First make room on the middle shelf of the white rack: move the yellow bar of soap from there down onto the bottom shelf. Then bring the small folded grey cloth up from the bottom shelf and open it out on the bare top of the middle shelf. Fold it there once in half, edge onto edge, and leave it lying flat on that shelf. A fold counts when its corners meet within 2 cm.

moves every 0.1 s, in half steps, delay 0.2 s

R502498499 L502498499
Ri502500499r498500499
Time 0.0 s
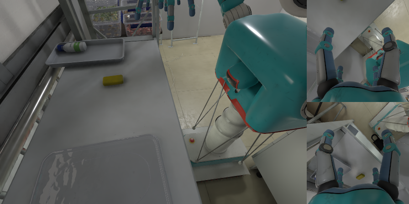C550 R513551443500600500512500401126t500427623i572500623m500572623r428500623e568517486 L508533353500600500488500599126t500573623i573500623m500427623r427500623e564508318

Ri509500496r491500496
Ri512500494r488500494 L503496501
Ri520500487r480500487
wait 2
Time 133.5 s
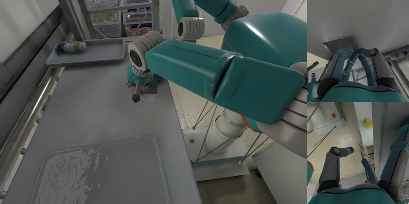C550 R526602380490598518442480579031t500478623i602500603m500522623r404500608e529528440 L489588349478586546421512440007t500511623i510500623m500490623r489500623e549529270

Ri496500502 L539524514
Ri496500502 L524526509
Ri495500502 L513516506
Ri495500502
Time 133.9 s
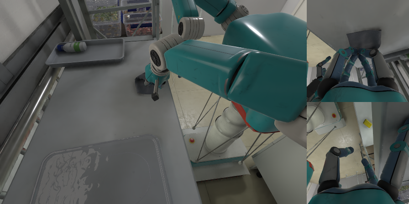C550 R526602380490598518442480579031t500478623i601500603m500522623r404500608e529528440 L501593353482586548421516441007t500511623i510500623m500490623r489500623e550528270

Ri495500502
Ri495500502 L500498500
Ri496500502
Ri496500502
Ri496500502
Ri495500502 L500498500
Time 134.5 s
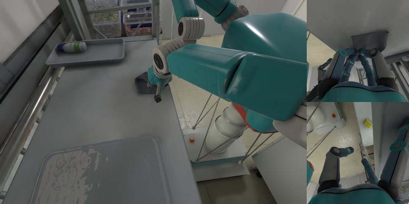C550 R526602380490598518442480579031t500478623i601500603m500522623r404500608e529528440 L501594353482586548421516442007t500511623i510500623m500490623r489500623e549528270

Ri495500502
Ri495500502
Ri495500502
Ri496500502
Ri496500502 L501500502
Ri496500502 L497508503
Ri496500502 L495514504
Ri496500502 L497512503
Ri495500502 L499508503
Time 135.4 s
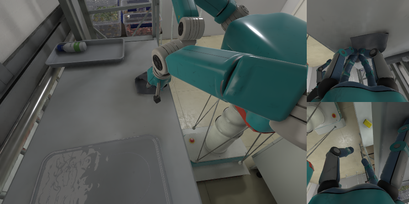C550 R526602380490598518442480579031t500478623i601500603m500522623r404500608e529528440 L500596354482586548420516442007t500511623i510500623m500490623r489500623e548529271

Ri496500502
Ri496500502 L495498497
Ri496500502 L478498493501500502500
Ri496500502 L462498488501500504500
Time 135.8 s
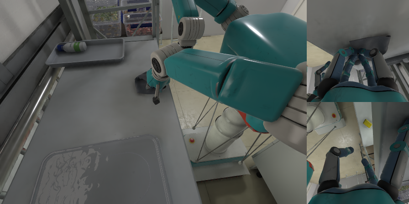C550 R526602380490598518442480579031t500478623i601500603m500522623r404500608e529528440 L499597353482586548421516442007t500511623i510500622m500490623r489500623e548530271

Ri495500502 L458496487499498504500i502500501
Ri495500502 L458496489
Ri496500502 L458496489499500504500
Ri496500502 L458498489499500504500
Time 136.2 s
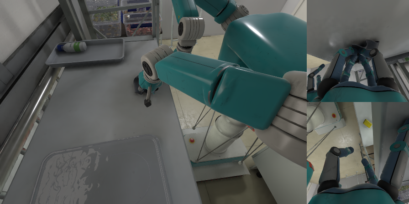C550 R526602380490598518442480579031t500478623i601500603m500522623r404500608e529528440 L491597351480586547421514441007t500511623i510500623m500490623r489500623e546534271

Ri496500502 L458498489497498505500
Ri496500502 L458498489497498505500
Ri496500502 L458498489497498505500
Ri496500502 L458498489496498506500
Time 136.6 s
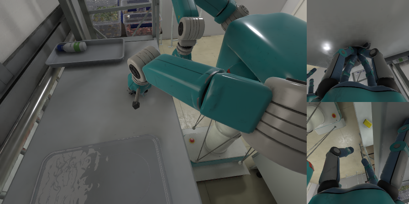C550 R526602380490598518442480579031t500478623i601500603m500522623r404500608e529528440 L480597348477586546421511440007t500511623i510500623m500490623r489500623e543537273

Ri496500502 L458498489496498506500i501500501
Ri496500502 L458498489497498505500
Ri496500502 L459498484497498505500
Ri496500502 L461498484496498508500
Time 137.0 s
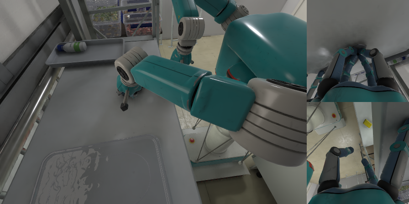C550 R526602380490598518442480579031t500478623i601500603m500522623r404500608e529528440 L471597345473586544421507439008t500511623i510500623m500490623r489500623e541540277

Ri496500502 L460498482496498508500
Ri496500502 L460498482496498506500
Ri496500501 L463498483496498506500
Ri496500501 L471498489497498505500
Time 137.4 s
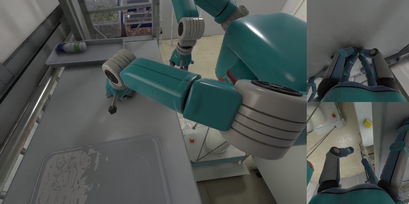C550 R526602380490598518442480579031t500478623i601500604m500522623r404500608e529528440 L461597341469586541422501438007t500510623i510500623m500489623r489500623e539544280

Ri497500501 L485498494
Ri497500501
Ri497500501 L502496499i502500500
Ri497500501
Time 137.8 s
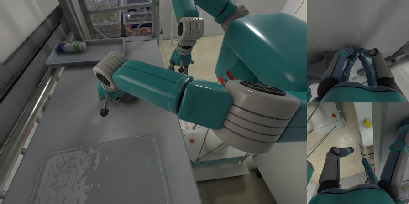C550 R526602380490598518442480579031t500478623i601500604m500522623r404500608e529528440 L458597340467586540422499437007t500510623i510500623m500489623r489500623e538545282

Ri497500501
R503504503i497500501 Li501500500
Ri497500501 Li500500501
R503502501i497500501 L501476502
R503502501i497500501 L503450501
Ri497500501 L513436502495500497500i499500500
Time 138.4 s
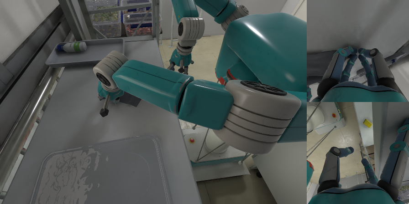C550 R526602380490598518442480578031t500478623i601500603m500522623r404500608e529528440 L459596339467586540422499437008t500510623i511500623m500489623r489500623e538545282

Ri497500501 L528432503487500492500i499500499
Ri497500501 L544430506480500486500
Ri497500501 L557430506475500481500
Ri497500501 L559436505474500479500
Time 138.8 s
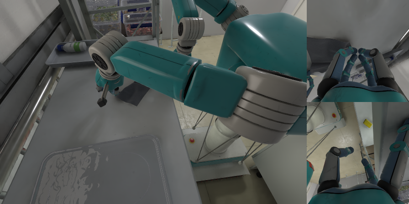C550 R526602380490598518442480579031t500478623i601500603m500522623r404500608e529528440 L463583340471589534422498437008t500510623i510500623m500489623r489500623e541536286

Ri497500501 L554442505477502481500
Ri497500501 L542454505480502486500
R503504501i497500501 L531466504486500490500
Ri497500501 L518482502492500494500
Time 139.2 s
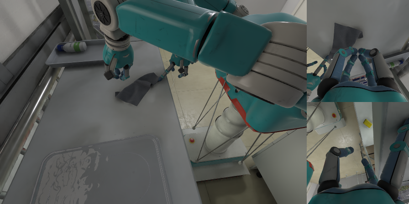C550 R526602380490598518442480579031t500478623i601500603m500522623r404500608e529528440 L475570341484597517422498438008t500510623i510500623m500489623r489500623e544528294

Ri497500501 L506492500497500497500
Ri497500501 L502498499
Ri497500501
Ri497500501
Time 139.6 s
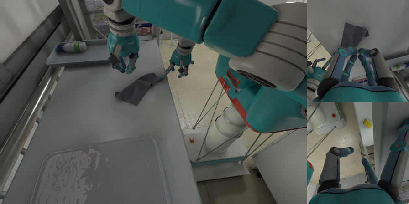C550 R526602380490598518442480579031t500478623i601500603m500522623r404500608e529528440 L478567341488598512422498438008t500510623i510500623m500489623r489500623e545527296

Ri497500501
Ri497500501
Ri497500501
Ri497500501
Ri497500501
Ri497500501
Ri497500501
Ri496500501
Ri496500501
Ri496500501
Ri496500501
Ri496500501
Ri496500502
Ri496500502
Ri496500502
Ri496500502
Ri496500502
Ri496500502
Ri496500502
Ri496500502
Ri496500502
Ri496500501
Ri496500501
Ri496500501
Ri496500501
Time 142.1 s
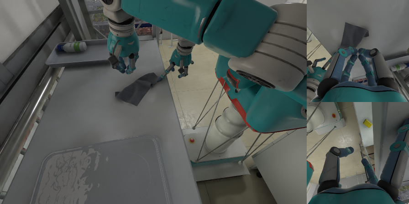C550 R526602380490598518442480579031t500478623i601500603m500522623r404500608e529528440 L478567341488598512422498438008t500510623i510500623m500489623r489500623e545527296

Ri496500501
Ri496500501
Ri496500501
Ri496500501
Ri496500501
Ri496500501
Ri496500501
Ri496500501
Ri496500501
Ri496500502
Ri496500502
Ri496500502
Ri496500502
Ri496500502
Ri496500501
Ri496500501
Ri496500501
Ri496500501
Ri496500502
Ri496500502
Ri496500502
Ri496500501
Ri496500501
Ri496500501
Ri496500501
Ri496500501
Ri496500501
Ri496500501
Ri496500501
Ri496500501
Ri496500501
Ri496500501
Ri496500501
Ri496500501
Ri496500501
Ri496500501
Ri496500501
Ri496500501
Ri496500501
Ri496500501
Ri496500501
Ri496500501
Ri496500501
Ri496500501
Ri496500501
Ri496500501
Ri496500501
Ri496500501
Ri496500501
Ri496500501
Ri496500501
Ri496500501
Ri496500501
Ri496500501
Ri496500501
Ri496500502
Ri496500502
Ri496500502
Ri496500501
Ri496500501
Ri496500501
Ri496500501
Ri496500501
Ri496500501
Ri496500501
Ri497500501
Ri496500501
Ri496500501
Ri496500501
Ri496500501
Ri496500501
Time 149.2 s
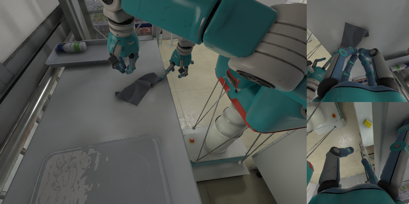C550 R526602380490598518442480579031t500478623i601500603m500522623r404500608e529528440 L478567341488598512422498438008t500510623i510500623m500489623r489500623e545527296

Ri496500501
Ri496500501
Ri496500501
Ri496500501
Ri496500501
Ri496500501
Ri496500501
Ri496500501
Ri496500501
Ri496500502
Ri496500501
Ri496500501
Ri496500501
Ri496500501
Ri496500502
Ri496500502
Ri496500502
Ri496500502
Ri496500502
Ri496500502
Ri496500502
Ri496500502
Ri496500502
Ri496500501
Ri496500501
Ri496500501
Ri496500501
Ri496500501
Ri496500501
Ri496500501
Ri496500501
Ri496500501
Ri496500501
Ri496500501
Ri496500501
Ri496500502
Ri496500502
Ri496500502
Ri496500501
Ri496500501
Ri496500501
Ri496500501
Ri496500501
Ri496500501
Ri496500501
Ri496500501
Ri496500501
Ri496500501
Ri496500501
Ri496500501
Ri496500501
Ri496500501
Ri496500501
Ri496500501
Ri496500501
Ri496500501
Ri496500501
Ri496500501
Ri496500501
Ri496500501
Ri497500501
Ri497500501
Ri497500501
Ri497500501
Ri497500501
Ri497500501
Ri497500501
Ri496500501
Ri497500501
R503500501506500492500i497500501
R501494502508500485500i497500501
R497488499509502478500i496500501
R497486499511504471500i496500502
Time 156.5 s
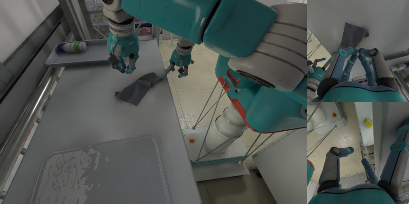C550 R526601380494598520441481578031t500478623i601500603m500522623r404500608e528529439 L478567341488598512422498438008t500510623i510500623m500489623r489500623e545527296

R497488497514504468500i496500502
R495490497514502468500i496500502
R496496501513502470500i495500503
R496500508512502473500i494500504
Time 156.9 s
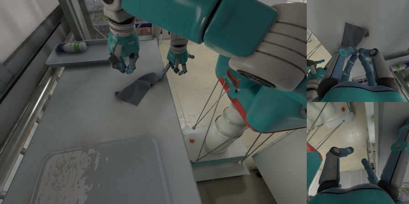C550 R526597379512596525440487579031t500478623i603500601m500522623r404500608e527531436 L478567341488598512422498438008t500510623i510500623m500489623r489500623e545527296

R494502513512502479500i493500505
R490506520511502483500i493500505
R490506527510502486500i492500506
R489506529511502488500i492500506
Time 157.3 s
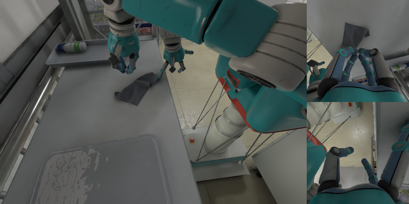C550 R524595381521594528439490579031t500478623i604500600m500522623r404500608e526533436 L478567341488598512422498438008t500510623i510500623m500489623r489500623e545527296

R486506528i491500507
R486506526i492500506
R487506525i492500506
R487504525i493500504
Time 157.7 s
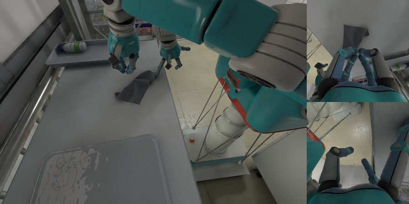C550 R521594385522593529439490578031t500478623i601500604m500522623r404500608e526533440 L478567341488598512422498438008t500510623i510500623m500489623r489500623e545527296

R489506523508502491500i494500504
Ri495500503
Ri496500502
Ri496500501
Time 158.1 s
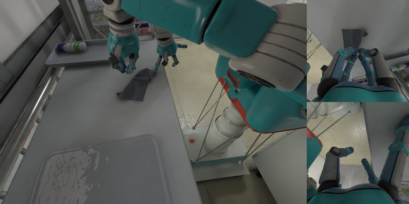C550 R519593389523593529439490578031t500478623i599500606m500522623r404500608e526533442 L478567341488598512422498438008t500510623i510500623m500489623r489500623e545527296

Ri497500501
R502506506i497500500 Lt500503500i503500500m500497500r497500500
R500504506i498500500 L511508496504500499500t500512500i512500500m500489500r489500500
Ri498500500 L525520494506500498500t500519500i520500500m500481500r481500500e511486456
R503502503i498500500 L530524490508500497500t500519500i520500500m500480500r480500500
R503502503i498500499 L533522491508500497500
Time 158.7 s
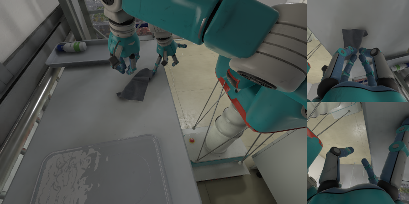C550 R519593389524592530439490578031t500478623i599500605m500522623r404500608e526533442 L480569340488598514422500438020t500518623i516500623m500484623r484500623e546525292

Ri499500499 L533524491508500497500i508500500
R503500501504500494500i499500498 L533524491508502497500
Ri500500498 L529522492508502497500t500501500
Ri500500498 L525518494508500497500
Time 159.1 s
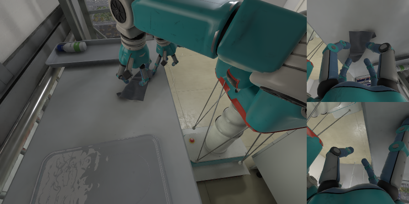C550 R519593389525592531439490579031t500478623i599500605m500522623r404500608e526533442 L487575338490597520421505438053t500533623i533500623m500467623r467500623e548524281

R503502503i500500497 L518510496
Ri500500497
Ri501500497
R501500502i501500497
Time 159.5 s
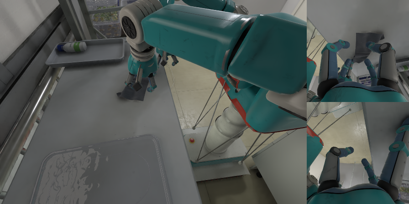C550 R519593389525592531439490579031t500478623i600500605m500522623r404500608e526534442 L491578337491597524421508439054t500534623i534500623m500466623r466500623e549524276

Ri501500497 L502498499
R503500501i501500497
Ri501500496 Lt500505501i507500502m500495501r492500502
Ri501500496 Lt500517503i524500502m500483503r479500502
Ri501500496 Lt500528502i548500494m500470502r455500495
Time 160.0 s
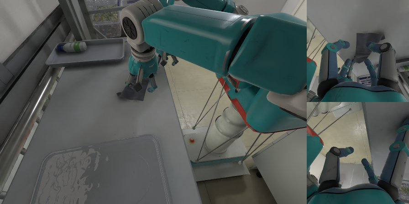C550 R519593389526591531439490578031t500478623i600500604m500522623r404500608e526534441 L491578337491597523421508439054t500534623i534500623m500466623r466500623e549524276

Ri501500496 Lt500531499i552500485m500468499r449500486
Ri501500496 Li533500487m500477496r466500488
Ri501500496 Lt500511497i515500491m500488497r483500491
Ri501500496 Li508500494r492500495
